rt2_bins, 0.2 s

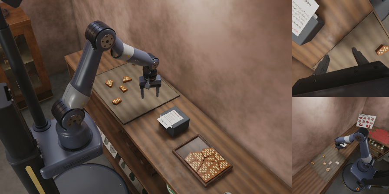R 504 62 120, 0 -1 -100, -93 36 0, 70. Base. Camera -34 -854 1130, 35 63 -69, 87 -49 0

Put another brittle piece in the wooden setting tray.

0 128 161 127 127 128 123 94 128 128 128
